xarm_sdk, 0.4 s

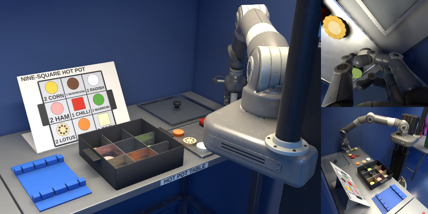R 502 -589 39, 2 -3 -100, 53 -84 3, 57, tips 0 -66 184, 30 -26 118, 0 14 190, -30 -25 119. Base. Camera -329 878 725, 61 -70 -38, -75 -67 3
arm.set_servo_cartesian([502.2, -589.3, 39.4, 178.0, -0.1, 32.3])
arm.set_gripper_position(319)
arm.move_thumb(0.0, -66.1, 184.1)
arm.move_index(30.3, -26.3, 118.3)
arm.move_middle(0.0, 14.4, 189.7)
arm.move_ring(-30.3, -25.4, 119.2)
base.move(0.0, 0.0, 0.0)

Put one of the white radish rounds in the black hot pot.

arm.set_servo_cartesian([502.1, -589.2, 39.6, 178.0, -0.1, 32.3])
arm.set_gripper_position(283)
arm.move_thumb(0.0, -59.1, 185.8)
arm.move_index(31.3, -26.2, 118.5)
arm.move_middle(0.0, 14.6, 190.1)
arm.move_ring(-30.3, -25.5, 119.6)
